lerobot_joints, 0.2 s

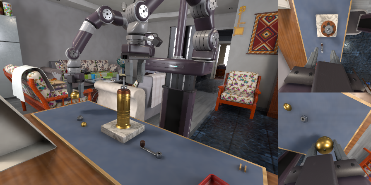R joints 20 51 26 72 2 32 -51, 489 -335 117, -1 1 -100, 49 -87 -1, 55. L joints -16 26 30 78 -1 46 -85, 483 81 259, 0 0 -100, -98 21 0, 42. Torso joints 800. Base. Camera 894 413 344, -78 -58 -25, -61 79 5
{"right_j1.pos": 20.4, "right_j2.pos": 50.6, "right_j3.pos": 25.8, "right_j4.pos": 71.7, "right_j5.pos": 1.6, "right_j6.pos": 32.5, "right_j7.pos": -51.0, "right_grip.pos": 58, "left_j1.pos": -16.1, "left_j2.pos": 25.5, "left_j3.pos": 30.4, "left_j4.pos": 78.2, "left_j5.pos": -0.9, "left_j6.pos": 45.7, "left_j7.pos": -85.4, "left_grip.pos": 45, "t1.pos": 799.6, "forward.pos": 0.0, "left.pos": 0.0, "turn_left.pos": 0.0}

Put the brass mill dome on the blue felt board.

{"right_j1.pos": 23.2, "right_j2.pos": 57.3, "right_j3.pos": 24.9, "right_j4.pos": 66.3, "right_j5.pos": 1.0, "right_j6.pos": 31.6, "right_j7.pos": -53.2, "right_grip.pos": 53, "left_j1.pos": -19.5, "left_j2.pos": 24.7, "left_j3.pos": 28.9, "left_j4.pos": 77.7, "left_j5.pos": -0.8, "left_j6.pos": 48.6, "left_j7.pos": -87.6, "left_grip.pos": 45, "t1.pos": 799.7, "forward.pos": 0.0, "left.pos": -0.1, "turn_left.pos": 0.0}
